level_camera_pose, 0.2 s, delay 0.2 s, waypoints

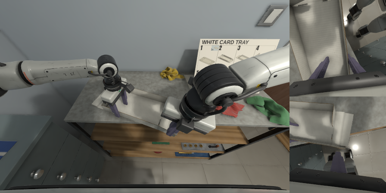R 98 381 153, -13 99 6, 92 14 -37, 0. L -125 444 306, 1 100 2, -37 2 -93, 73. Base. Head 0 49. Camera 1352, 0 75 66, 100 0 0
R525595288487599506592514463000 L469611326501600502463502407073 B500500500 E500500

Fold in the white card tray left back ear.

R524605288487599505592514463000 L469613326500600500463500407073 B501500500 E501500
